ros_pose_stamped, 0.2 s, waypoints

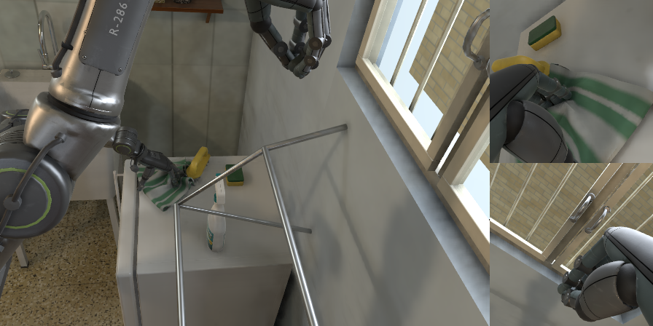R 668 3 920, 28 0 -96, 96 0 28, 0, tips 18 54 146, 27 61 150, 5 59 148, -15 61 145, -33 63 130. L 474 646 26, -6 -1 -100, -97 -22 6, 114, tips 18 13 147, 25 -124 148, 4 -125 149, -15 -125 145, -33 -123 122. Camera 502 -491 1190, 18 72 -67, 98 -15 11
right_pose: {position: {x: 0.6684, y: 0.0032, z: 0.9198}, orientation: {x: 0.700, y: 0.700, z: 0.098, w: 0.099}}
right_gripper: {position: 0.0000}
right_thumb: {thumb_x: 0.0176, thumb_y: 0.0537, thumb_z: 0.1461}
right_index: {index_x: 0.0267, index_y: 0.0615, index_z: 0.1496}
right_middle: {middle_x: 0.0049, middle_y: 0.0588, middle_z: 0.1481}
right_ring: {ring_x: -0.0146, ring_y: 0.0613, ring_z: 0.1448}
right_little: {little_x: -0.0330, little_y: 0.0632, little_z: 0.1303}
left_pose: {position: {x: 0.4740, y: 0.6461, z: 0.0261}, orientation: {x: 0.781, y: -0.624, z: -0.023, w: 0.022}}
left_gripper: {position: 0.1142}
left_thumb: {thumb_x: 0.0178, thumb_y: 0.0133, thumb_z: 0.1468}
left_index: {index_x: 0.0253, index_y: -0.1244, index_z: 0.1483}
left_middle: {middle_x: 0.0043, middle_y: -0.1254, middle_z: 0.1492}
left_ring: {ring_x: -0.0152, ring_y: -0.1247, ring_z: 0.1446}
left_little: {little_x: -0.0333, little_y: -0.1230, little_z: 0.1223}

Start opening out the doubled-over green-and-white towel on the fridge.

right_pose: {position: {x: 0.6683, y: 0.0034, z: 0.9199}, orientation: {x: 0.700, y: 0.700, z: 0.098, w: 0.099}}
right_gripper: {position: 0.0005}
right_thumb: {thumb_x: 0.0209, thumb_y: 0.0772, thumb_z: 0.1347}
right_index: {index_x: 0.0232, index_y: 0.0449, index_z: 0.1417}
right_middle: {middle_x: 0.0052, middle_y: 0.0533, middle_z: 0.1452}
left_pose: {position: {x: 0.4759, y: 0.6308, z: 0.0266}, orientation: {x: 0.726, y: -0.686, z: -0.034, w: 0.036}}
left_thumb: {thumb_x: 0.0176, thumb_y: 0.0133, thumb_z: 0.1468}
left_index: {index_x: 0.0251, index_y: -0.1241, index_z: 0.1484}
left_middle: {middle_x: 0.0047, middle_y: -0.1247, middle_z: 0.1496}
left_ring: {ring_x: -0.0149, ring_y: -0.1251, ring_z: 0.1447}
